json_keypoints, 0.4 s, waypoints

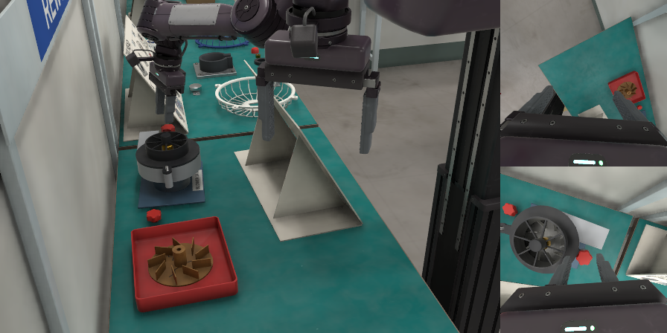R 468 -495 939, 17 0 -99, 28 -96 5, 46. L 344 237 1208, 0 0 -100, 82 -57 0, 110. Base. Camera 562 795 1514, -20 -84 -50, -97 26 -4
{"right": {"points": [448.0, -494.4, 1057.7, 459.1, -463.3, 937.8, 477.4, -526.3, 941.1]}, "left": {"points": [343.8, 236.9, 1328.4, 397.1, 199.6, 1208.5, 290.6, 274.1, 1208.4]}, "base": [0.0, 0.0, 0.000]}

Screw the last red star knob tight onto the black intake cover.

{"right": {"points": [454.4, -469.7, 1076.0, 448.2, -456.6, 952.4, 507.6, -482.1, 964.2]}, "left": {"points": [344.2, 236.8, 1328.1, 397.5, 199.4, 1208.2, 291.0, 273.9, 1208.1]}}
